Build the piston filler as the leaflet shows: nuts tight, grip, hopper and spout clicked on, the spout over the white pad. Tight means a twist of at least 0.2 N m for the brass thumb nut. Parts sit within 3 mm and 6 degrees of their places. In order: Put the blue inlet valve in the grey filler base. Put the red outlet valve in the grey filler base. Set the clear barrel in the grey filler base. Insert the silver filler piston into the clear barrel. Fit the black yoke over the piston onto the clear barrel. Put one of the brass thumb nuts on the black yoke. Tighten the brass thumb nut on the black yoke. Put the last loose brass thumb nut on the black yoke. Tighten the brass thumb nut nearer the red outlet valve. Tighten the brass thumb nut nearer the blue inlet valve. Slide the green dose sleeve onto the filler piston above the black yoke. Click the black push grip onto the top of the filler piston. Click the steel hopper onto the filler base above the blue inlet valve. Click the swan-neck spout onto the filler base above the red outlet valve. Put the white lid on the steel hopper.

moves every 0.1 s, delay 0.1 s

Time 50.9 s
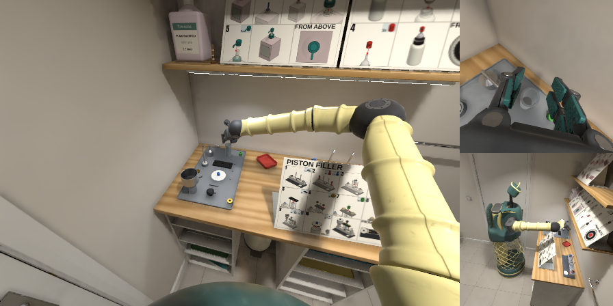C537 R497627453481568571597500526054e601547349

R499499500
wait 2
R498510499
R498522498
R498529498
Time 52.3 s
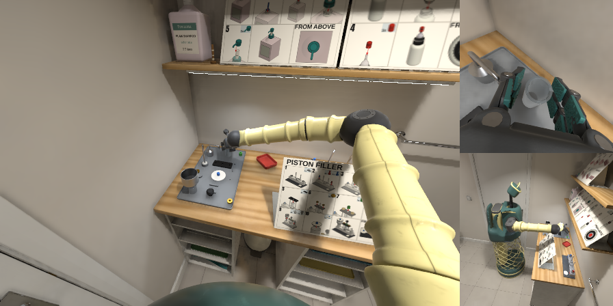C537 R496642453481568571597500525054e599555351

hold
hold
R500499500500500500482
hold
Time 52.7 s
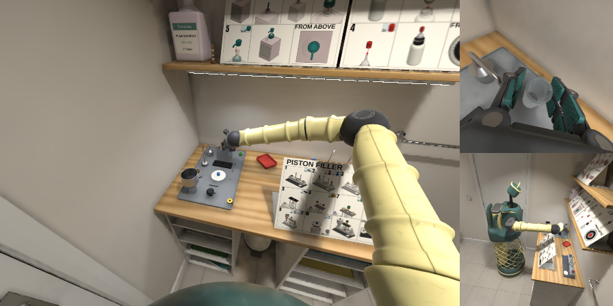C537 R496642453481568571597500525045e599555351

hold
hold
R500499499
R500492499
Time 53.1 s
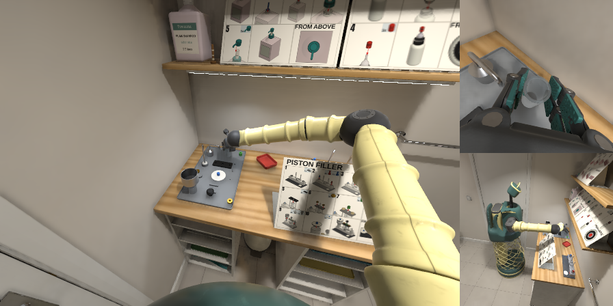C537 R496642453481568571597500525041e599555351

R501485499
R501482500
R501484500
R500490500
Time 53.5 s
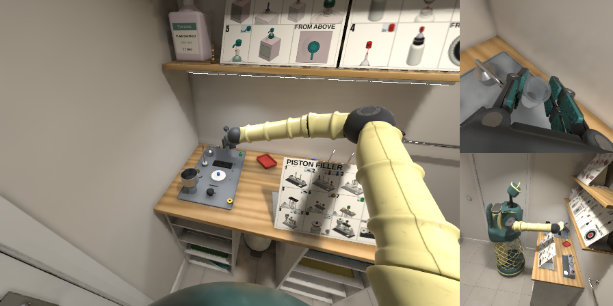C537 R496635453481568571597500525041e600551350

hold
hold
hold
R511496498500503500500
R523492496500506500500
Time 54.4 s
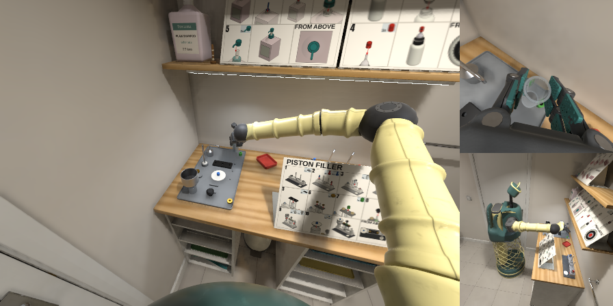C537 R514630450493568573600500509041e613547343

R562487491500518499500
R561486490500518499500
R562486489500519499500e529495480
R561487489500519500500e527498481
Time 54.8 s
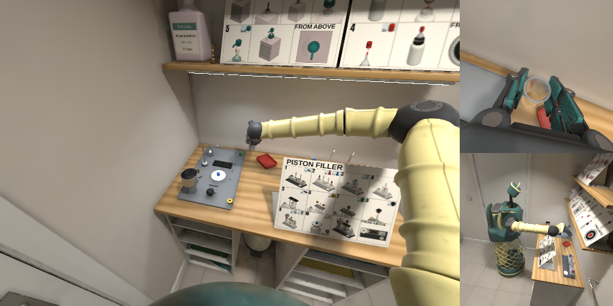C537 R541624446512567573599500484041e626544335

R563488489501518500500e526497480
R562489488501518499500
R563489487500519499500
R562489488500519499500
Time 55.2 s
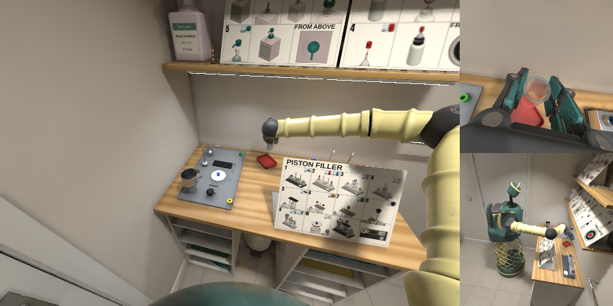C537 R568620441531566568591501458041e637542326

R563489489500519499500
R562489490500519499500
R562489489501519499500
R561490487501520498500
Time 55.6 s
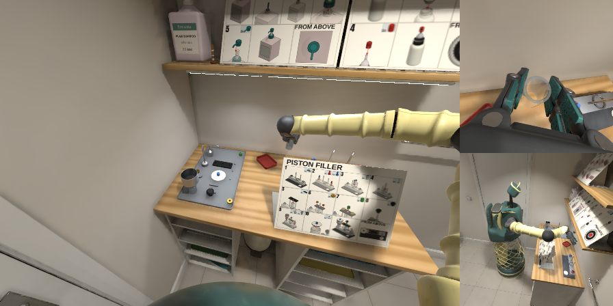C537 R595615436549566557576500435041e645541317

R561491486500520498500
R561490487500520499500
R561492487500522499500e512505488
R561496485500523499500
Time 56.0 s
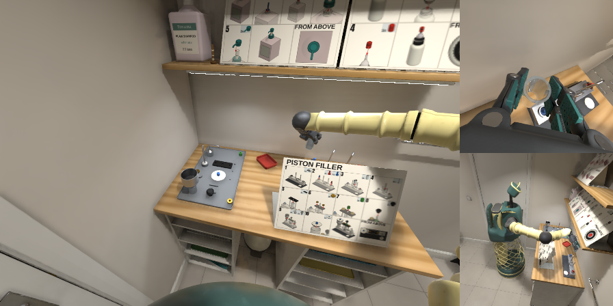C537 R622611430564565541554500416041e651542311

R555501483500522499500
R547504479500521499500
R536509476499520500500
R527514474499517501500
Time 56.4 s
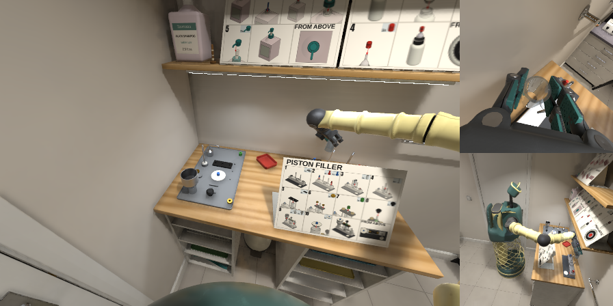C537 R644612422574565519525500403041e655545307

R516522474499514502500
R509527475500511503500
R504525483500507502500
R501518493
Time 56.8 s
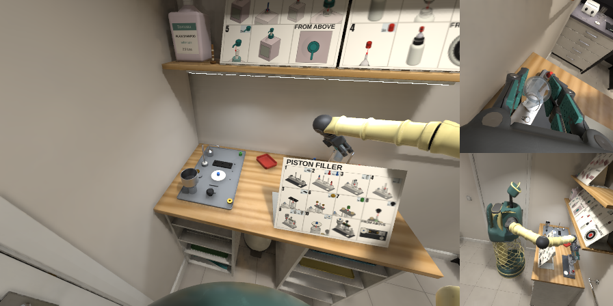C537 R651622411574567505506500400041e658550305

R499510498
R498504499500501500500
R499501499
hold
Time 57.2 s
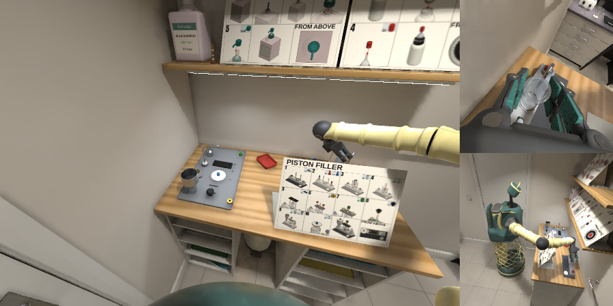C537 R651626410574567503504500400041e658551306

hold
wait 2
R498499500
hold
hold
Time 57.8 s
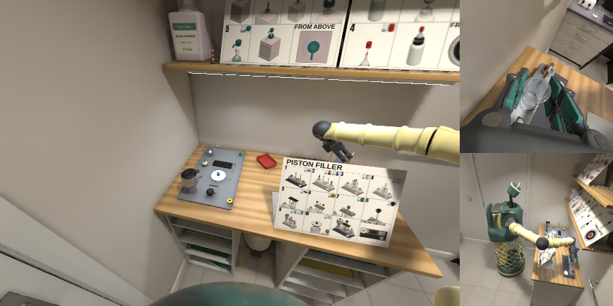C537 R651627411574567503504500400041e658551306

hold
R499501499
R498504499
hold
hold
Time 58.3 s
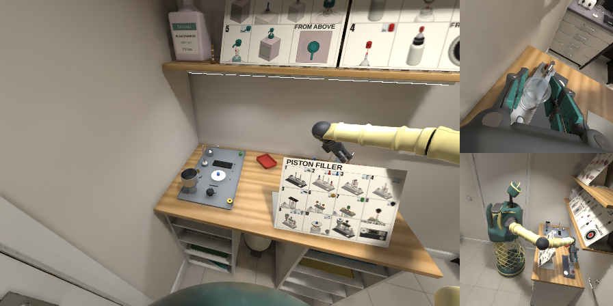C537 R650628410574567503504500400041e658551306

hold
R500502500500499501500
R500505500
R499506500
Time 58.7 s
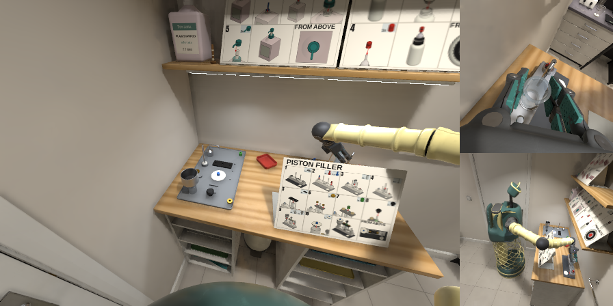C537 R651629410573568503505500400041e658552306

R499505500
hold
hold
R500502500499500500514
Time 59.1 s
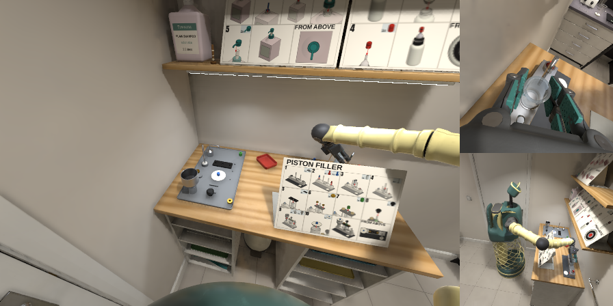C537 R651630411573568504505500400041e658552306

R500502500499500500513
hold
hold
R499491499
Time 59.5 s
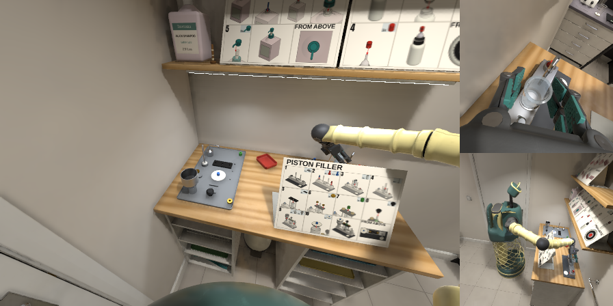C537 R651631411573568503505499400054e658552306

R499479500
R500469500
R500465499
R495468499
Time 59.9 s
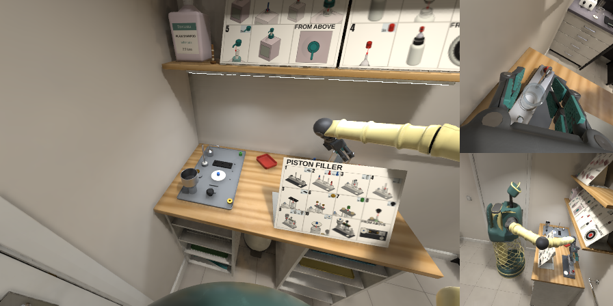C537 R651619411573568503505500400054e658548304

R488478500500498500500
R475486503500494500500e497496502
R461492504500490499500
R448494506500487499503
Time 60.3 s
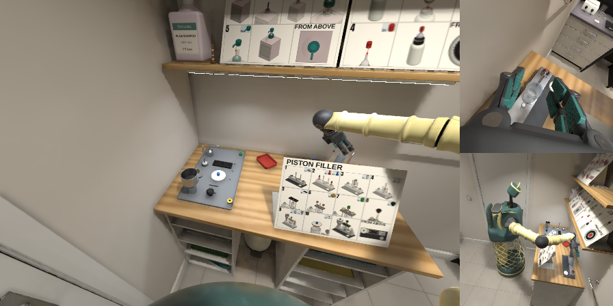C537 R641612411573568510513500401054e657545304

R437496507500484500503
R433497507500483501493
R433498507500483501500
R433498507500483500491
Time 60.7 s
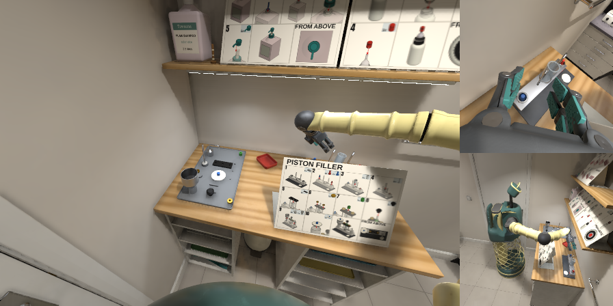C537 R613611415568568527537500407050e650540311

R434498508500483500500e480494520
R434497508500482501500e480495519
R434497506500482501500e479493518
R434498505500482501500e477494519
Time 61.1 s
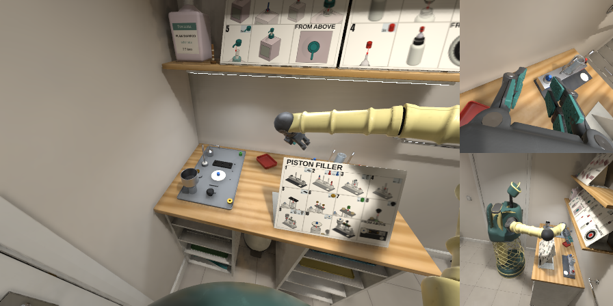C537 R588610417560568542557500418048e643538318

R433498506500482501500e474495521
R433499506500483501496e473495521
R435499506500483500500e473496520
R434498505500482500495
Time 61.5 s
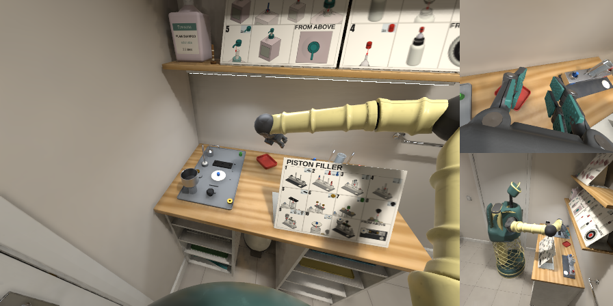C537 R556610420546568557578499438044e629535329

R433499505500482501500
R431500506500482501500
R432502508500482501500
R431502508500482501500
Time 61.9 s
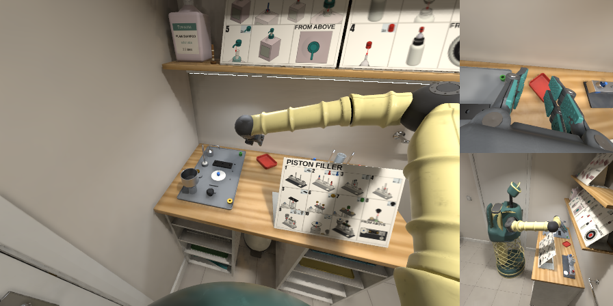C537 R527610422529568567592499460043e615533338

R432500507500482501500
R432499506500482500500e466504517
R432499506500483500500
R432499507500483501500
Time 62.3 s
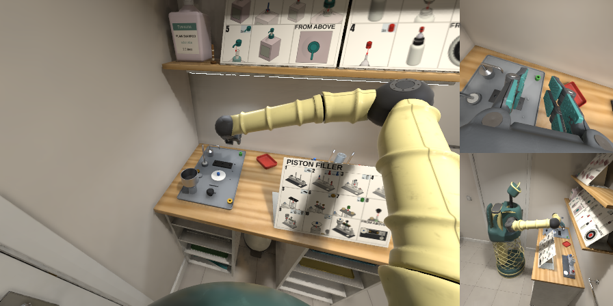C537 R498610425512569572599499484043e599534345

R432497507500482501500
R436497506500482501500
R441499506500484501500
R454502506500487501500
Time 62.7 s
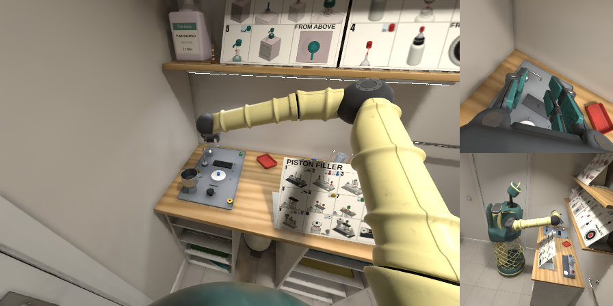C537 R470609428494569572600499509043e583535351

R470503505501491501500
R484502503501495501500
R492501501
R496501501
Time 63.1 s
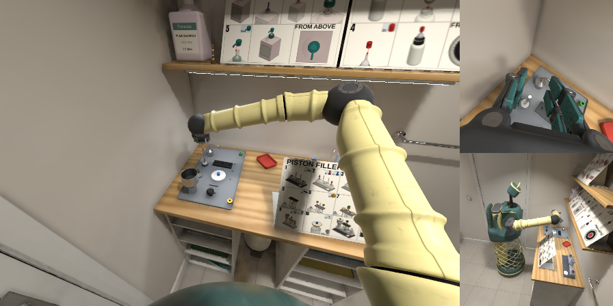C537 R461610429487569571598500518043e578537352

R498501501500499500500
hold
R502500500
hold
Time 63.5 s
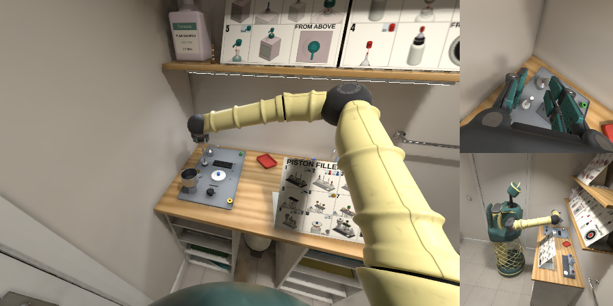C537 R460611429487569571598500519043e578537352

R500506499
R500517498
R500528498
R500535499
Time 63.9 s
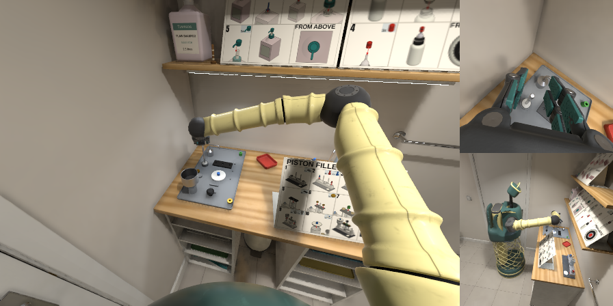C537 R461617428487569571598500519043e578541354

R500532499
R500524499
R500512499
R500505499
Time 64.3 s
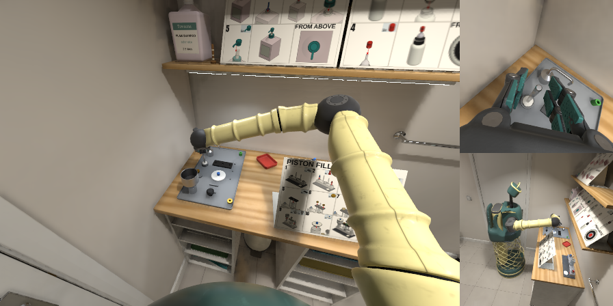C537 R461628428487569571598500519043e577547355

hold
R500499500500500500474
hold
hold
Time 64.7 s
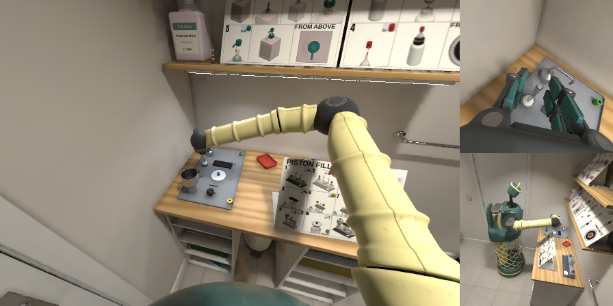C537 R461628428487569571598500519024e577547355

R500500500
R500500500500500500483
hold
hold
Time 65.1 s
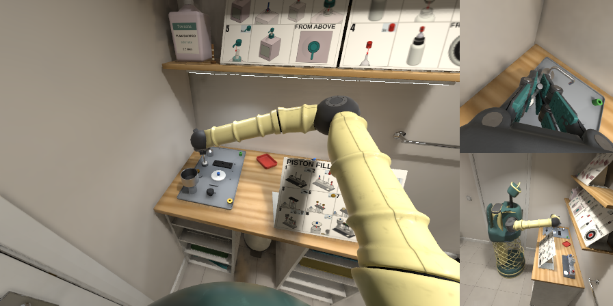C537 R461628428487569571598500519009e577547355

hold
R500498500
R500492500
R499484499
R499482498
